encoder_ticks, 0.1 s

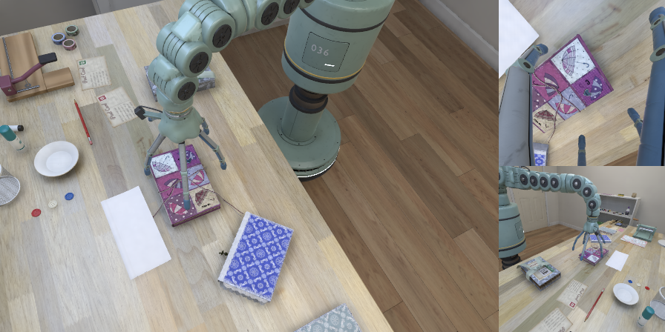R joints 12 31 8 -2 1 31 -162, 623 -256 800, 0 1 -100, -69 72 0, 182, tips 0 -100 191, 138 -45 165, 59 81 192, -59 81 192, -138 -45 165. Torso joints 126. Camera 1029 -13 1574, -50 -9 -86, -32 95 8
2184,2404,2139,2031,2065,2398,207,182,0,-100,191,138,-45,165,59,81,192,-59,81,192,-138,-45,165,126

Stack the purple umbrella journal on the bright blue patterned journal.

2196,2411,2136,2023,2081,2401,202,182,0,-100,192,138,-45,165,59,81,192,-59,81,192,-138,-45,165,126
